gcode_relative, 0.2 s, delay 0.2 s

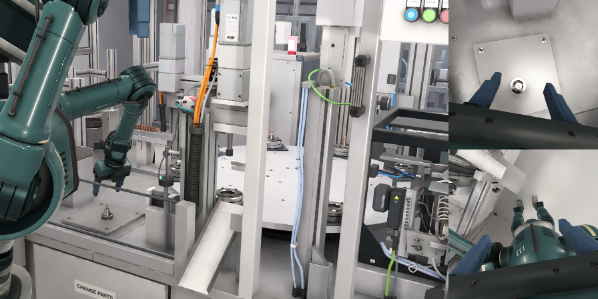R 288 12 657, 0 0 -100, 0 -100 0, 110. L 274 650 112, -17 44 -88, 93 37 0, 70. Camera 139 -1038 696, 29 92 -25, 95 -29 4

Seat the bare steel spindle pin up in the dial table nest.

T2 G91 G1 X-0.3 Y-1.8 Z-16.2 A0.0 B0.0 C0.0 S29.6
